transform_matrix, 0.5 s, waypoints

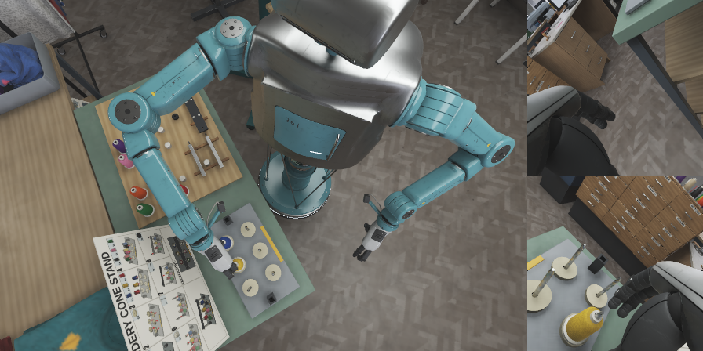R 536 -78 134, 0 0 -100, 57 82 0, 57, tips 15 10 125, 21 82 125, 4 82 126. L 295 325 -15, 0 0 -100, -100 0 0, 96, tips 15 12 123, 21 -106 124, 4 -106 125. Base. Camera 477 44 928, -27 -15 -95, -41 91 -3
right matrix: -0.822 0.569 0.002 0.536 0.569 0.822 0.000 -0.078 -0.001 0.001 -1.000 0.134; gripper: 0.057; thumb: 0.015 0.010 0.125; index: 0.021 0.082 0.125; middle: 0.004 0.082 0.126
left matrix: 0.000 -1.000 0.000 0.295 -1.000 0.000 -0.001 0.325 0.001 0.000 -1.000 -0.015; gripper: 0.096; thumb: 0.015 0.012 0.123; index: 0.021 -0.106 0.124; middle: 0.004 -0.106 0.125
base: 0.000 0.000 0.000

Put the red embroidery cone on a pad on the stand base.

right matrix: -0.530 0.848 0.003 0.453 0.848 0.530 -0.003 -0.254 -0.004 0.000 -1.000 0.121; gripper: 0.059; index: 0.021 0.083 0.125; middle: 0.004 0.084 0.125
left matrix: 0.000 -1.000 0.000 0.294 -1.000 0.000 0.000 0.325 0.000 0.000 -1.000 -0.014
